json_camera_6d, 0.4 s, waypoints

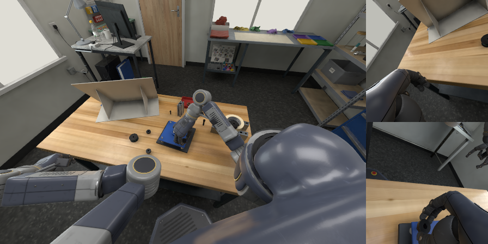R 4 94 637, 1 64 76, -78 48 -40, 20, tips 15 28 125, 25 62 126, 6 63 125, -10 42 56, -22 41 51. L -438 193 486, 0 65 76, 50 66 -56, 73, tips 15 -3 125, 24 -91 126, 6 -91 126, -10 -40 66, -21 -39 60. Base. Head -30 50. Camera 1438, 0 -65 -76
{"right": {"position": [0.004, 0.094, 0.637], "rotation": [0.623, 0.595, -0.508, -0.782, 0.480, -0.397], "gripper": 0.020, "thumb": [0.015, 0.028, 0.125], "index": [0.025, 0.062, 0.126], "middle": [0.006, 0.063, 0.125], "ring": [-0.010, 0.042, 0.056], "little": [-0.022, 0.041, 0.051]}, "left": {"position": [-0.438, 0.193, 0.486], "rotation": [0.868, -0.381, 0.319, 0.497, 0.661, -0.562], "gripper": 0.073, "thumb": [0.015, -0.003, 0.125], "index": [0.024, -0.091, 0.126], "middle": [0.006, -0.091, 0.126], "ring": [-0.010, -0.040, 0.066], "little": [-0.021, -0.039, 0.060]}, "base": [0.000, 0.000, 0.000], "head": [-0.518, 0.866]}

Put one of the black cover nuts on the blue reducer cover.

{"right": {"position": [-0.003, 0.100, 0.644], "rotation": [0.781, 0.475, -0.404, -0.624, 0.597, -0.504], "gripper": 0.005, "thumb": [0.018, 0.047, 0.119], "index": [0.022, 0.051, 0.122], "middle": [0.006, 0.055, 0.122], "ring": [-0.010, 0.044, 0.055], "little": [-0.022, 0.042, 0.051]}, "left": {"position": [-0.438, 0.193, 0.485], "rotation": [0.868, -0.381, 0.319, 0.497, 0.661, -0.562], "gripper": 0.073, "thumb": [0.015, -0.002, 0.125], "index": [0.024, -0.091, 0.126], "middle": [0.006, -0.091, 0.126], "ring": [-0.010, -0.041, 0.066], "little": [-0.021, -0.039, 0.060]}, "base": [0.000, 0.000, 0.000], "head": [-0.518, 0.866]}
